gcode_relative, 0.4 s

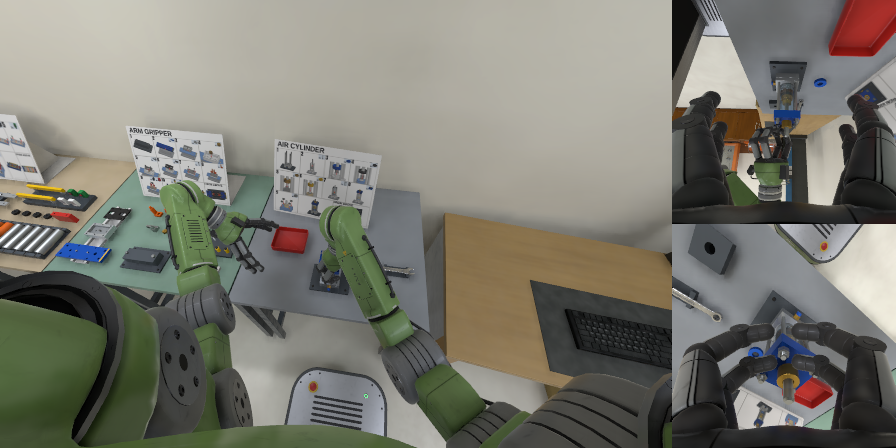R 421 48 155, 0 1 -100, -61 79 0, 15, tips 18 -16 131, 18 15 130, -18 15 131, -18 -15 130. L 449 281 201, 0 -65 -76, 100 0 0, 126, tips 18 74 147, 18 -74 147, -18 -74 147, -18 74 147. Base. Camera 105 12 844, 58 8 -81, 14 -99 0

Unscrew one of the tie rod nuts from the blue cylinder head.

T1 G91 G1 X-2.5 Y3.8 Z-1.7 A-0.2 B0.0 C-14.9 S15.2
